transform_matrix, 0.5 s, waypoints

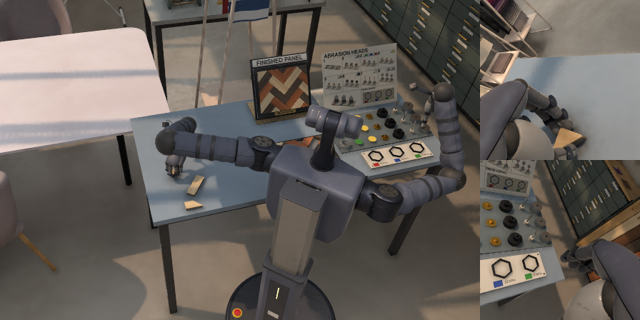R 572 -254 361, 0 0 -100, 100 0 0, 96, tips 15 -12 123, 21 106 124, 4 106 125, -13 107 122, -28 104 102. L 85 624 20, 0 0 -100, 100 1 0, 16, tips 15 -29 125, 24 -59 126, 6 -61 126, -10 -40 66, -21 -39 60. Base. Camera -1034 -210 1530, 63 29 -72, 47 -88 5
right matrix: 0.001 1.000 0.000 0.572 1.000 -0.001 -0.001 -0.254 -0.001 0.000 -1.000 0.361; gripper: 0.096; thumb: 0.015 -0.012 0.123; index: 0.021 0.106 0.124; middle: 0.004 0.106 0.125; ring: -0.013 0.107 0.122; little: -0.028 0.104 0.102
left matrix: -0.014 1.000 0.002 0.085 1.000 0.014 -0.003 0.624 -0.003 0.002 -1.000 0.020; gripper: 0.016; thumb: 0.015 -0.029 0.125; index: 0.024 -0.059 0.126; middle: 0.006 -0.061 0.126; ring: -0.010 -0.040 0.066; little: -0.021 -0.039 0.060
base: 0.000 0.000 0.000

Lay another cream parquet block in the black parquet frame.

right matrix: 0.001 1.000 -0.001 0.572 1.000 -0.001 -0.001 -0.254 -0.001 -0.001 -1.000 0.361
left matrix: -0.014 1.000 0.002 0.089 1.000 0.014 -0.003 0.626 -0.003 0.002 -1.000 0.040; gripper: 0.000; thumb: 0.016 -0.042 0.121; index: 0.023 -0.052 0.123; middle: 0.006 -0.056 0.123; ring: -0.010 -0.040 0.063; little: -0.021 -0.039 0.057
